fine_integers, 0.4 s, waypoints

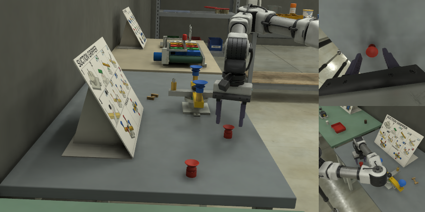R 531 180 54, 0 0 -100, 100 9 0, 58. Base. Camera 352 1271 452, 34 -89 -31, -93 -36 3
53133,18037,5448,-21208,-23175,-1,5810,0,0,0

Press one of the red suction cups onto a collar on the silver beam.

53219,18089,3499,-21209,-23177,-19,1810,-5,-3,-1
